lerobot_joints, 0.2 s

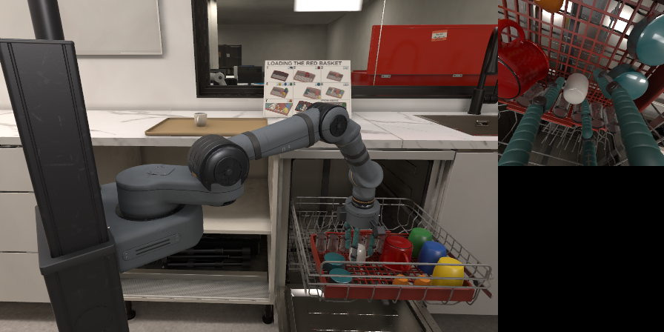R joints 43 -36 71 72 2 33 -138, 666 -147 362, 16 7 -99, -91 -38 -17, 69. Torso joints 590. Base. Camera -113 -624 958, 55 77 -33, 81 -58 0
{"j1.pos": 43.5, "j2.pos": -36.0, "j3.pos": 71.0, "j4.pos": 72.4, "j5.pos": 2.3, "j6.pos": 33.1, "j7.pos": -137.5, "grip.pos": 54, "t1.pos": 589.7, "forward.pos": 0.0, "left.pos": 0.0, "turn_left.pos": 0.0}

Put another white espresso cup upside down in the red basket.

{"j1.pos": 43.7, "j2.pos": -36.2, "j3.pos": 70.1, "j4.pos": 73.2, "j5.pos": 2.1, "j6.pos": 33.3, "j7.pos": -137.5, "grip.pos": 54, "t1.pos": 589.7, "forward.pos": 0.0, "left.pos": 0.0, "turn_left.pos": 0.0}
